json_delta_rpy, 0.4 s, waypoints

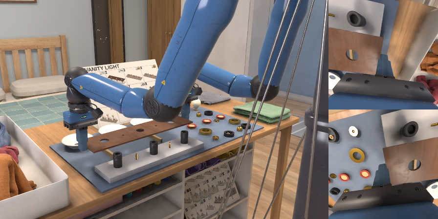R 454 -207 894, 0 -1 -100, 22 98 -1, 0. L 553 241 895, 0 1 -100, 22 98 1, 0. Base. Camera -226 811 1319, 58 -75 -31, -79 -61 0

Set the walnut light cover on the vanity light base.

{"right": {"position": {"x": -68.5, "y": 17.0, "z": 0.0}, "rotation": {"roll": 0.4, "pitch": 0.2, "yaw": 0.6}}, "left": {"position": {"x": -71.2, "y": 13.7, "z": -0.7}, "rotation": {"roll": -0.3, "pitch": 0.4, "yaw": -0.1}}, "base": {"forward": 0.1, "left": 0.1, "turn_left": 0.0}}
